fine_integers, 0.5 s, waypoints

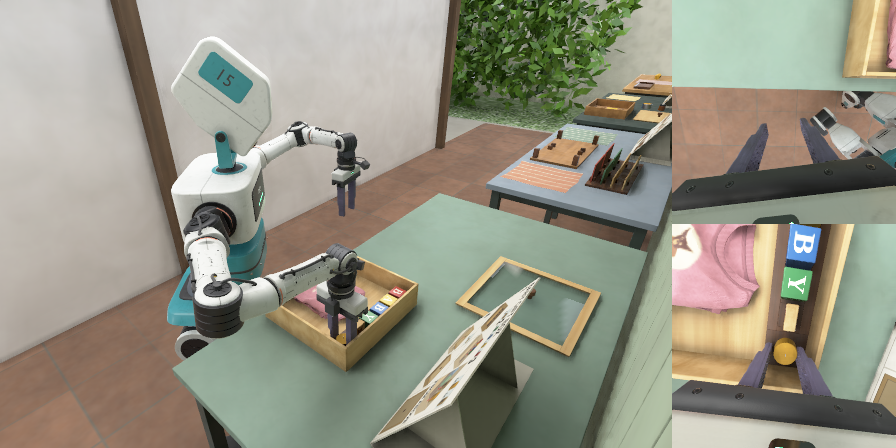R 377 -345 38, 0 -1 -100, 72 -69 0, 44. L 425 231 136, 0 0 -100, -56 -83 1, 60. Base. Camera 352 -1090 801, 2 88 -48, 100 -4 -3
37701,-34478,3845,28859,12295,-47,4428,42464,23091,13615,29998,-9173,-48,5977,0,0,0

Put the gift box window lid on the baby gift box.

37587,-34101,15315,28882,12292,-45,4430,42470,23086,13608,29998,-9173,-51,5977,3,-1,2
